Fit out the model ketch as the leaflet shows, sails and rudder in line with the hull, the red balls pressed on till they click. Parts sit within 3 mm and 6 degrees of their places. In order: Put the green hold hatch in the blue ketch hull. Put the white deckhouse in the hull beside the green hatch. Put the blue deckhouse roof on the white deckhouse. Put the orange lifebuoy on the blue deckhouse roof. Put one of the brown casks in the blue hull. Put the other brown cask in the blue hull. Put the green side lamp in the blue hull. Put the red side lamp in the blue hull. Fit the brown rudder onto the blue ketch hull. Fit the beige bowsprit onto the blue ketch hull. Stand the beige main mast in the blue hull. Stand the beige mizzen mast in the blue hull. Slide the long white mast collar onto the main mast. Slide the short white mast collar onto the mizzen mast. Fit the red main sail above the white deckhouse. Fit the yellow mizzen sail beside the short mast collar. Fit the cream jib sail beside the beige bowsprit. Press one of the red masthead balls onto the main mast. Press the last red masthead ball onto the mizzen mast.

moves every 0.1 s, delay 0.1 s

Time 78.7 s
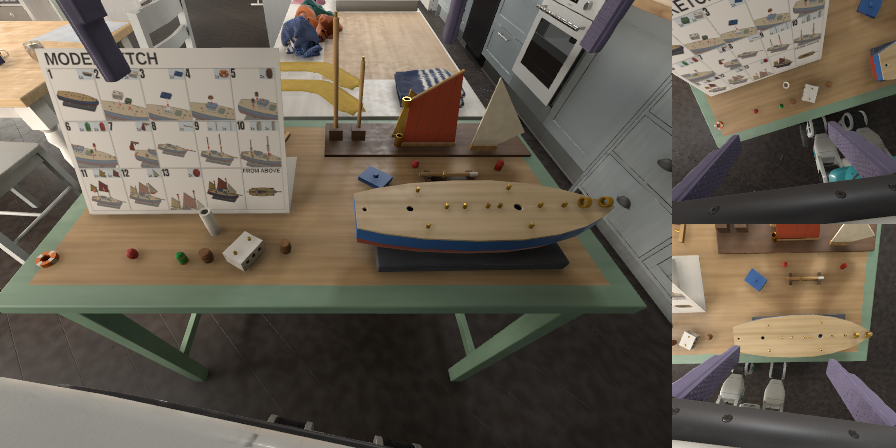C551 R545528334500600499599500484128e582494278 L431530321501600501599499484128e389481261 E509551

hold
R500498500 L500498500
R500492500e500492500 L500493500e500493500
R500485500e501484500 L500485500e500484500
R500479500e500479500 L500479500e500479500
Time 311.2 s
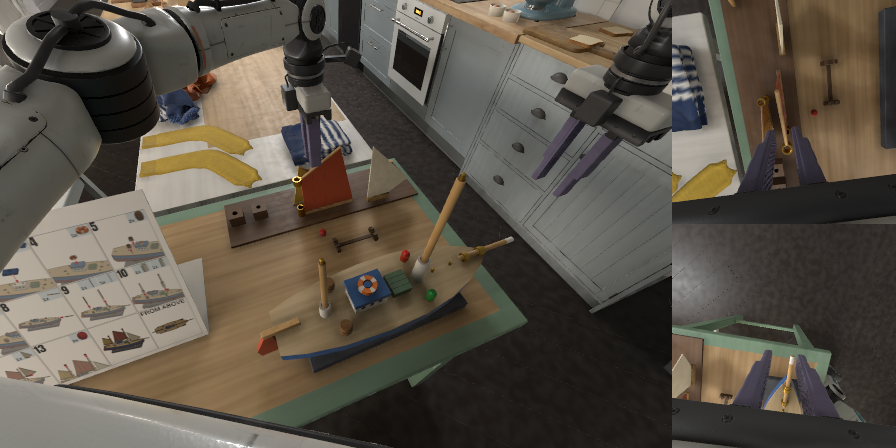C551 R593587344499600500538500407036e610516271 L485601378502600500537499407024e445529314 E509551

hold
L500504499
L501509499
L501515500500501500500
L501519500
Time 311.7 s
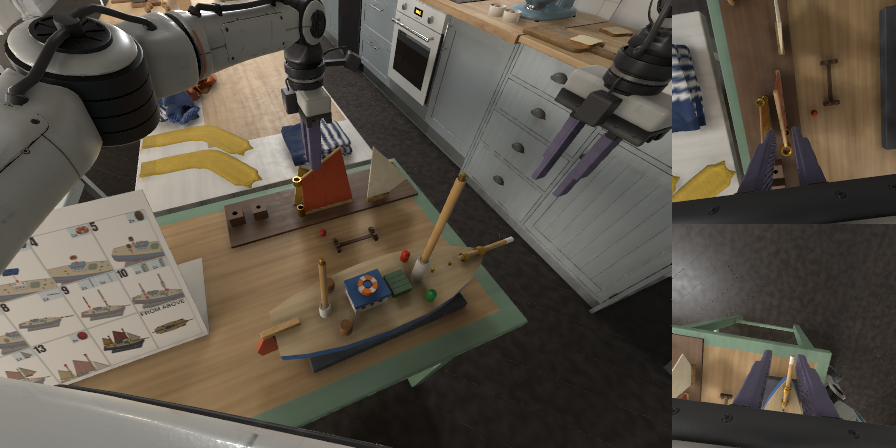C551 R593587344499600500538500407036e610516271 L485603378502600500537499407024e445531314 E509551

L500520500
L500519500
L500517501
L501514501
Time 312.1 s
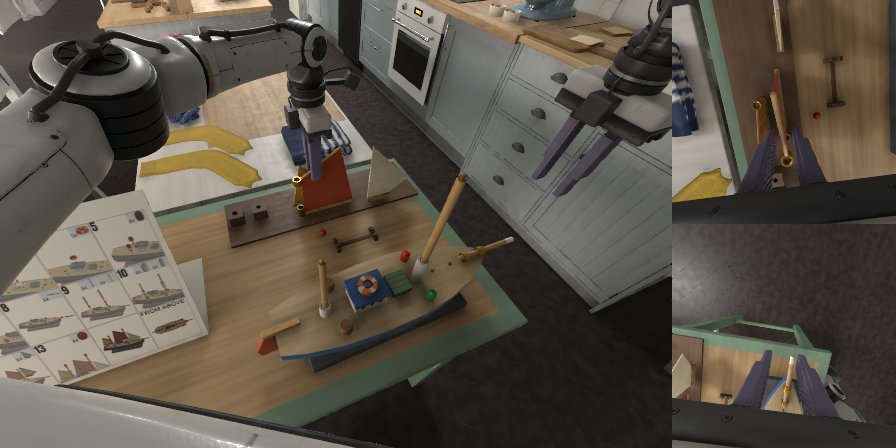C551 R593587344499600500538500407036e610516271 L485612378502600500536499407024e445536314 E509551

L501510500
L501507500
L500504500
L500502500
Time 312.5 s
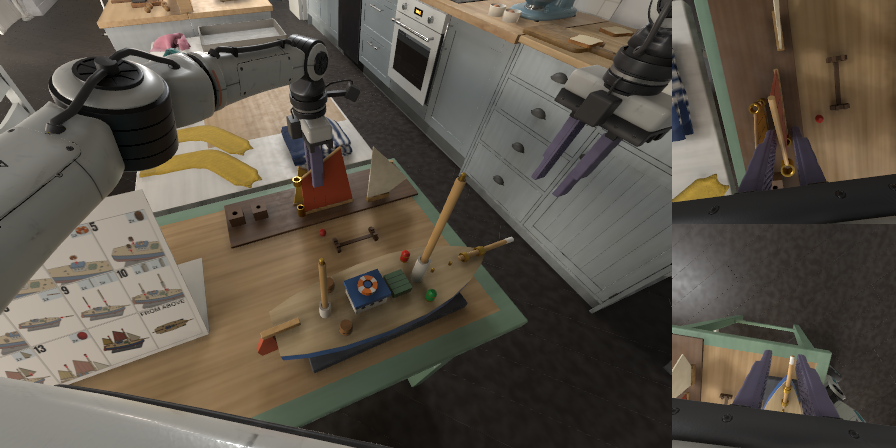C551 R593587344499600500538500407036e610516271 L486616378502600500536499407024e446537314 E509551

L500501500
hold
hold
hold
L499500500
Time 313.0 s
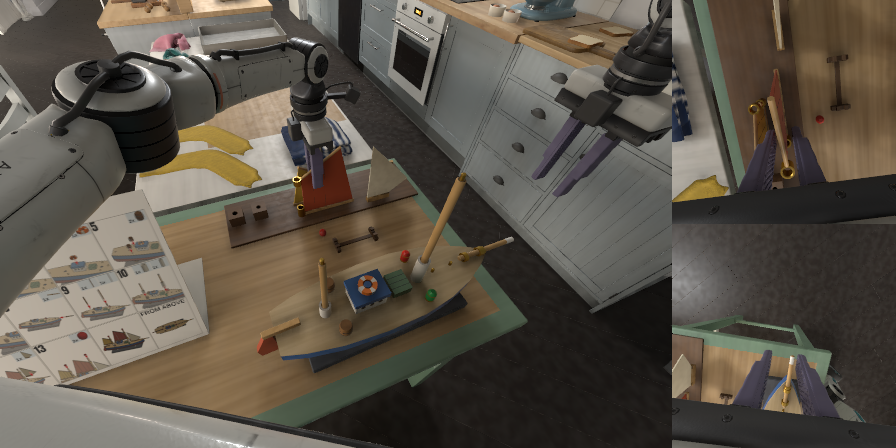C551 R593587344499600500538500407036e610516271 L486616378502600500536499407024e446538314 E509551

hold
hold
hold
L500500501500501500493
hold
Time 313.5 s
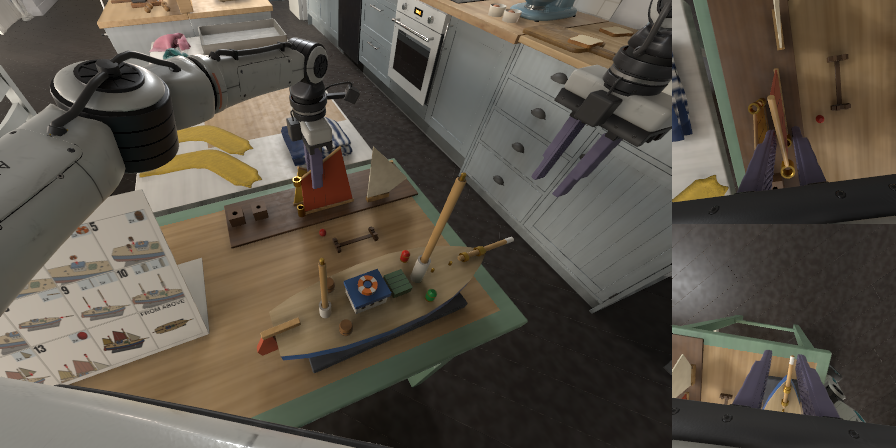C551 R593587344499600500538500407036e610516271 L486616378502600500536499407024e446538314 E509551

hold
L500500499500500500493
hold
L500500500500499500497
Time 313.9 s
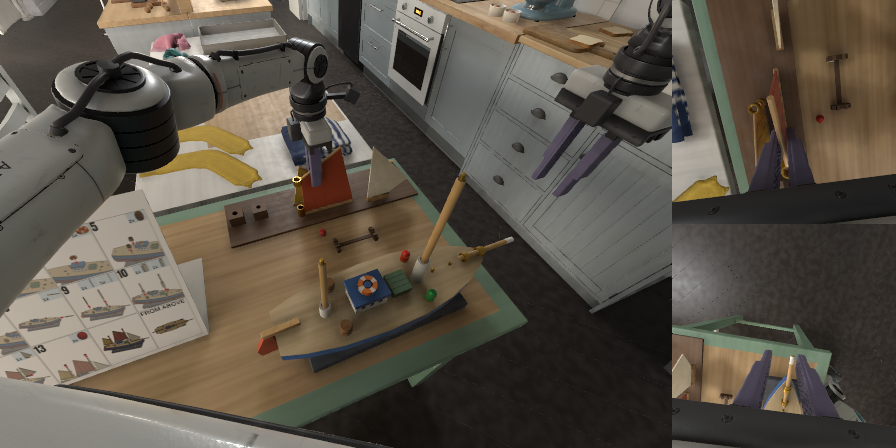C551 R593587344499600500538500407036e610516271 L486616378502600500535499406009e446538314 E509551

hold
L500500500500500500497
hold
hold
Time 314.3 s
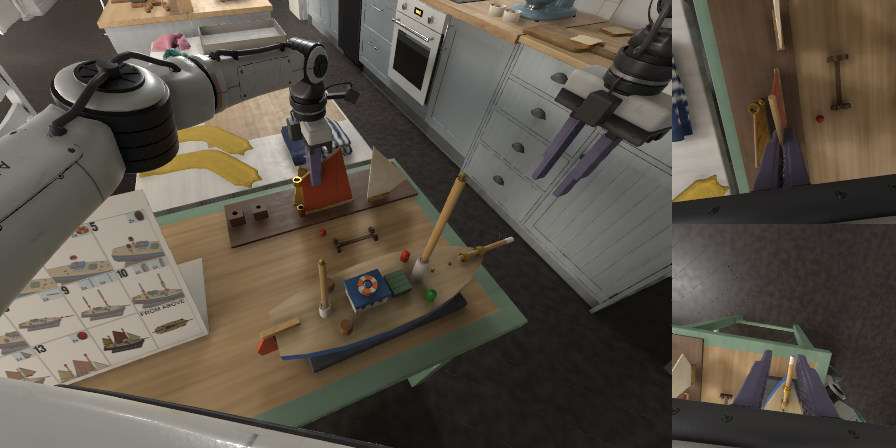C551 R593587344499600500538500407036e610516271 L486616378502600500536499407003e446538314 E509551

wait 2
L500496500
L500491500
L500489500
L500489500
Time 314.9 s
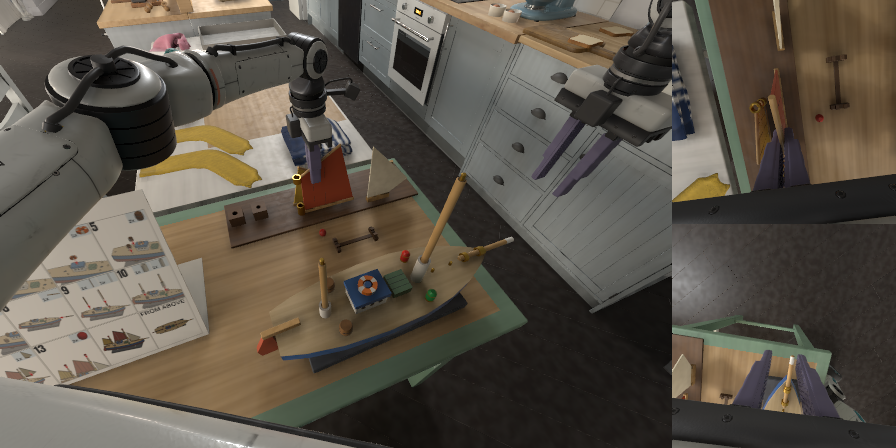C551 R593587344499600500538500407036e610516271 L486614378502600500536499407003e446537314 E509551

L500489500
L501489500e500491500
L501490500
L501489500
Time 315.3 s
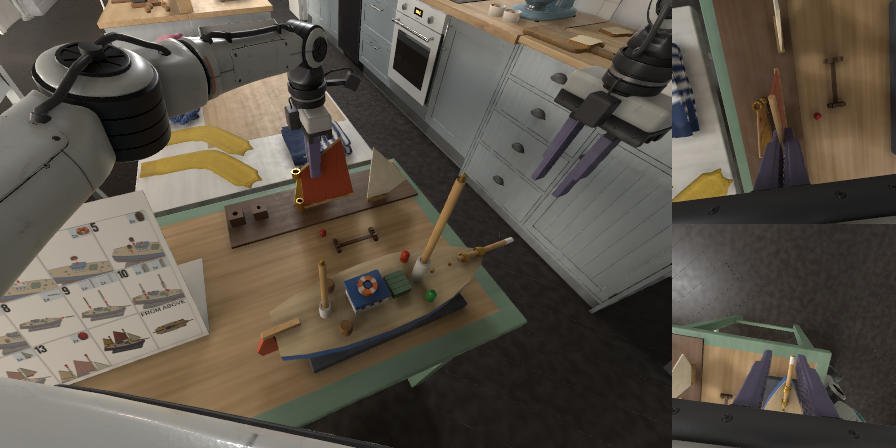C551 R593588344499600500538500407036e610516271 L486610378502600500536499407003e445534314 E509551

L501485498
L501479496
L500470493500501500500
L499462489
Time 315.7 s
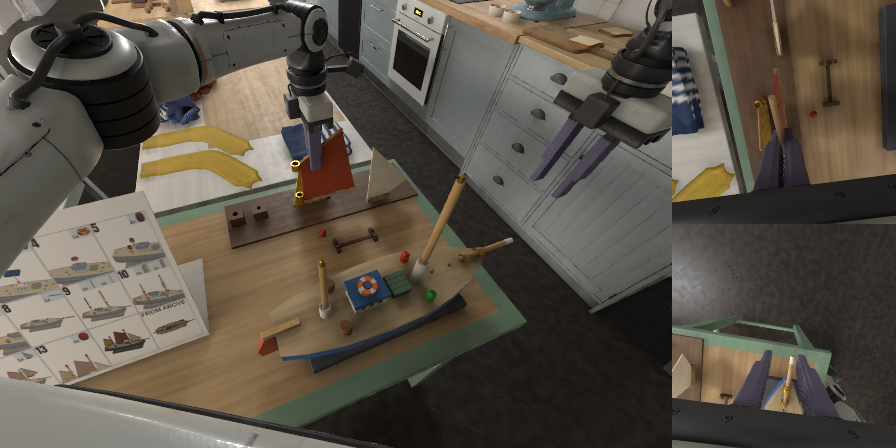C551 R593588344499600500538500407036e610516271 L486603377502600500535500407003e444531314 E509551

L500459484499502500500e484473497
L501459481499502500500e485472495
L501459481499502500500e486475494
L501459481499503499500e488477494
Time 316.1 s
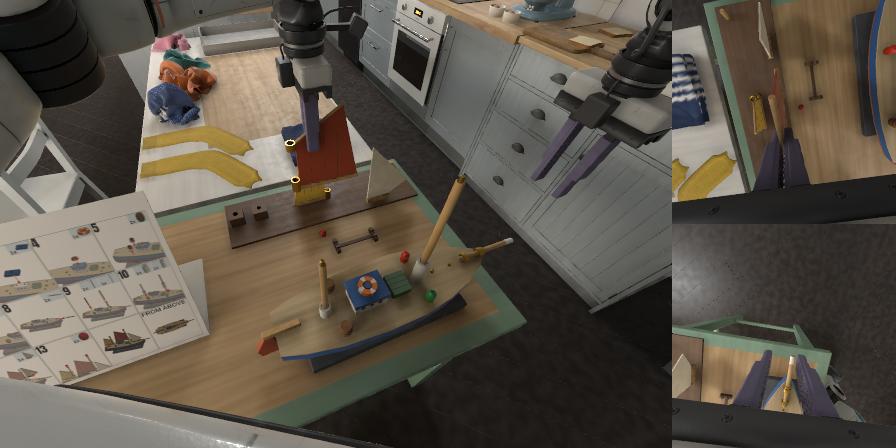C551 R593588344499600500538500407036e610516271 L486582369502600501532500405003e435517312 E509551

L500458480499503500500
L501459479500503500500
L503465482500508500500
L505473485499513500500
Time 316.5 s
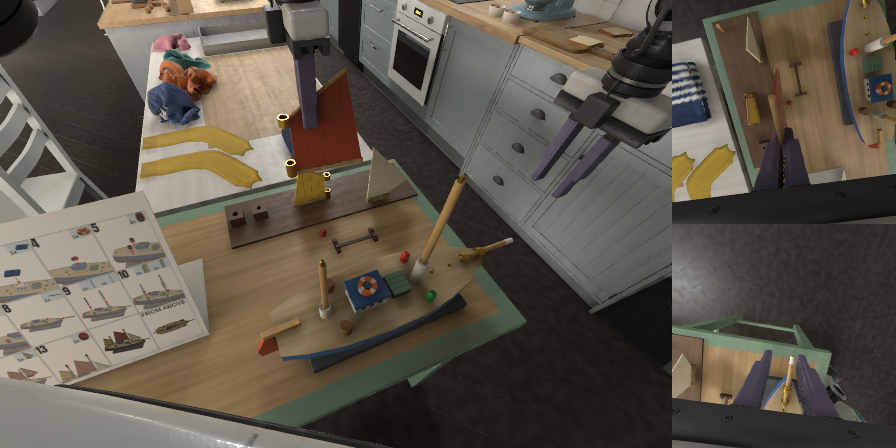C551 R593588344499600500538500407036e610516271 L487565360502600501525500403003e431508309 E509551

L506480488499516500500
L507482489500518500500
L507482489500519500500e505490496
L506481490500519500500
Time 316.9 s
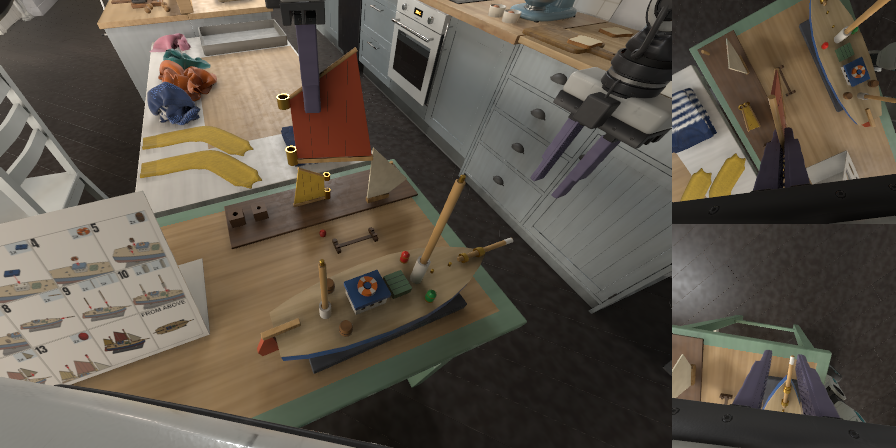C551 R593588344499600500538500407036e610516271 L490556355502600499499499400003e433504307 E509551

L506481490500518500500
L507482490500518500500
L508481490500518500500
L508481490500518500500
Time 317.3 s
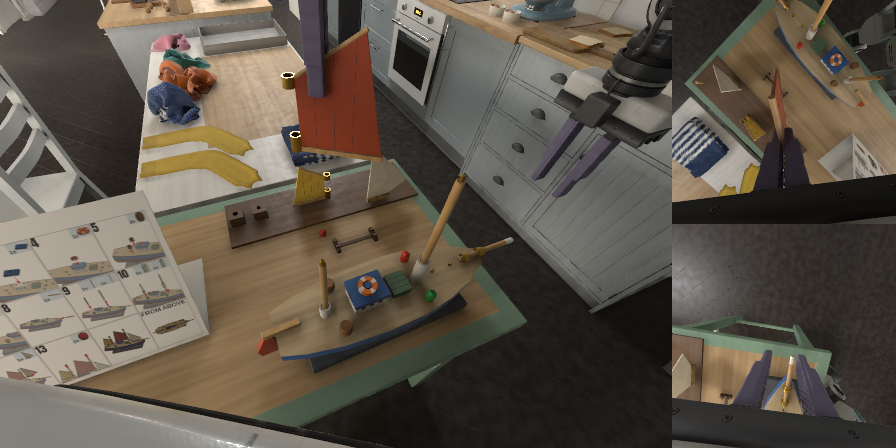C551 R593588344499600500538500407036e610516271 L493548350502600499471500404003e435501306 E509551

L508482490500518500500
L507482490500519500500
L507481490500519500500e508490495
L507480490500518500500e509489494
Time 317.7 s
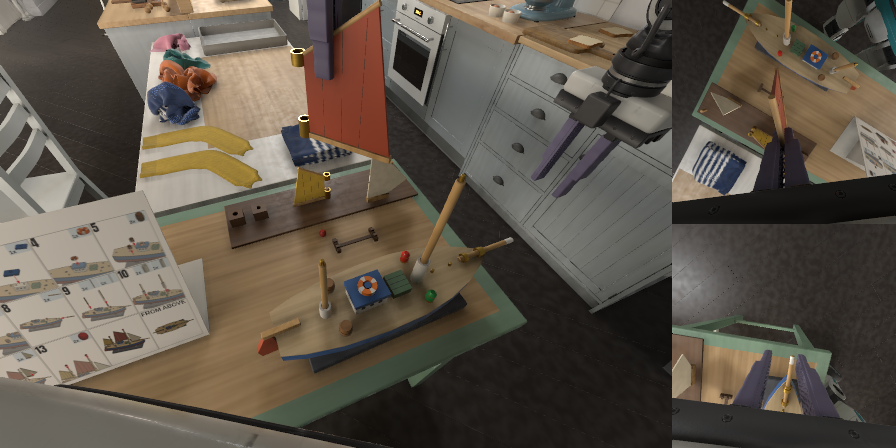C551 R593588344499600500538500407036e610516271 L496540346502600498445500416003e438498304 E509551

L507481489500518500500e509489494
L507482489500518500500e508487492
L507482490500518500500e509488492
L507483490500518500500e510491493
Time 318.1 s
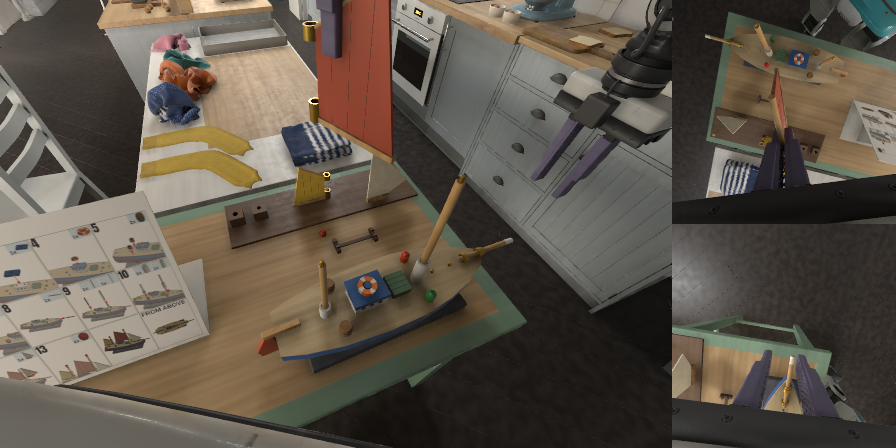C551 R593588344499600500538500407036e610516271 L499533342501600498427500432003e441494302 E509551

L507485490500519500500e509490492
L507487491500519500500e508490492
L507491490500518500500e505494495
L508496489500518500500e503497498
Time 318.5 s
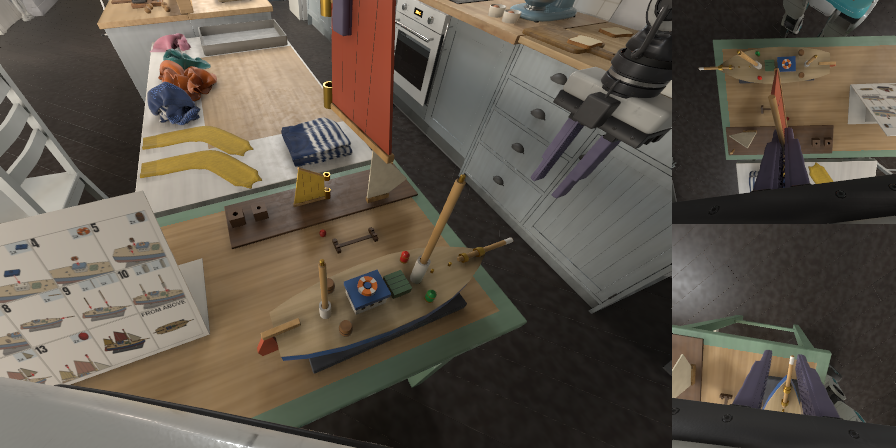C551 R593588344499600500538500407036e610516271 L502526337500600498409499459003e446490298 E509551

L508498488500518500500
L509497488499518500500e503496496
L509497488499519500500e504493494
L509497489500519500500e504495495
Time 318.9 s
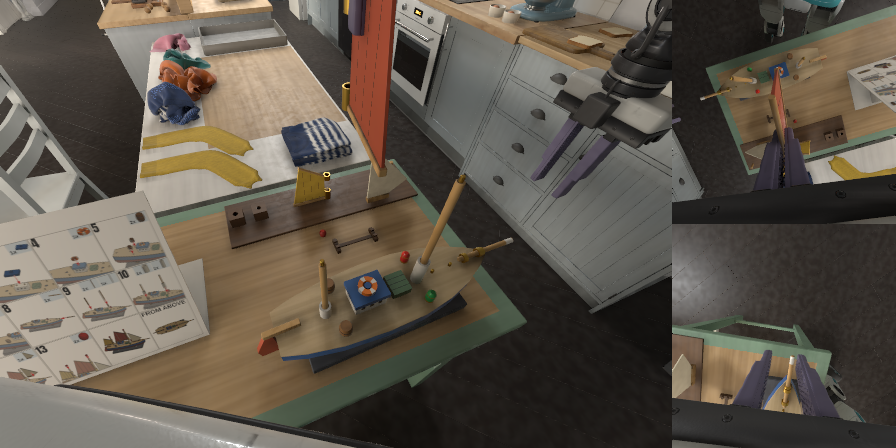C551 R593588344499600500538500407036e610516271 L505525331500600497401499486003e447488296 E509551

L509497489500518500500
L509497489500518500500
L509498489500518500500
L509499489500518500500
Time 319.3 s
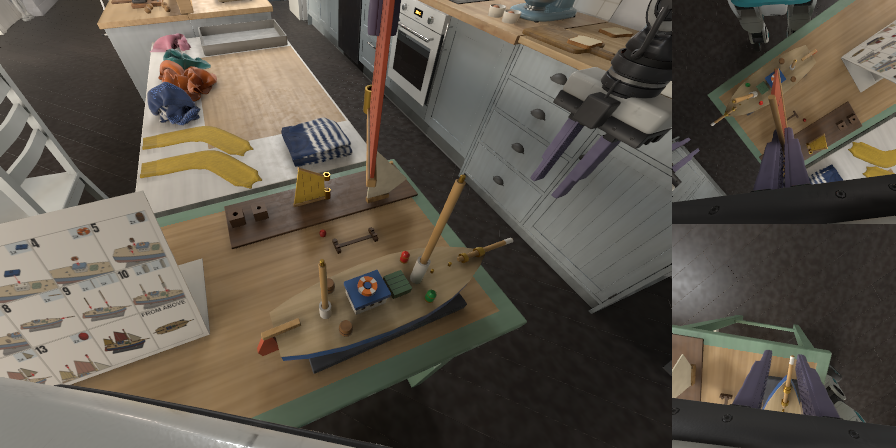C551 R593588344499600500538500407036e610516271 L509524327499600498401499514003e449487296 E509551

L509498489499519500500e504497497
L509498490499519500500e505493493
L509497489500518499500e505494493
L509497489500518499500e505497496
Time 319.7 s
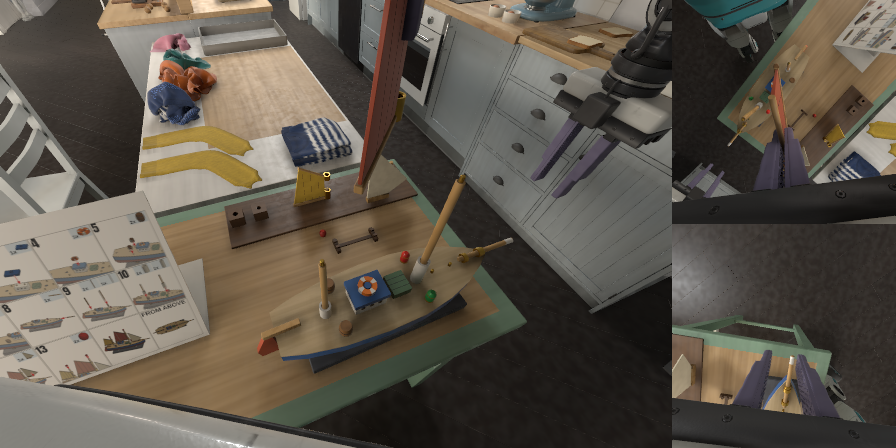C551 R593588344499600500538500407036e610516271 L513523322499600498409500542003e452485293 E509551

L509497489500518500500e506499498
L510498489500518500500e507500499
L509498489500518500500e507500499
L509498490500519500500e507500498
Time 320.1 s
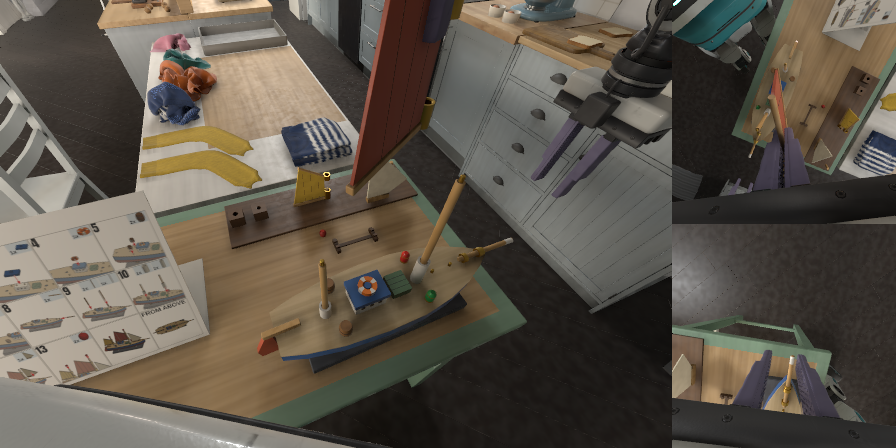C551 R593588344499600500538500407036e610516271 L517522317498600499424499565003e454485293 E509551

L509498490500519500500
L508499489500518500500
L509502488499518500500
L510505489499518501500
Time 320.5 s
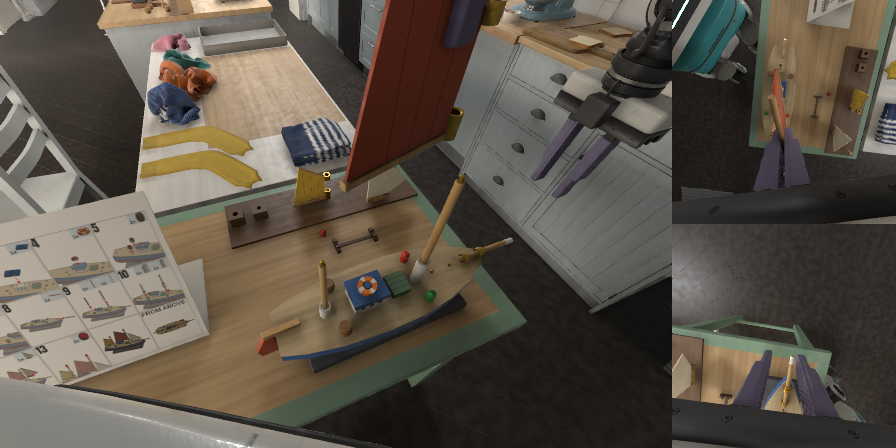C551 R593588344499600500538500407036e610516271 L521522313498600499446500584003e457486292 E509551

L509507491500516501500
L506508493500512501500
L503509495500507500500
L502509497e498500501
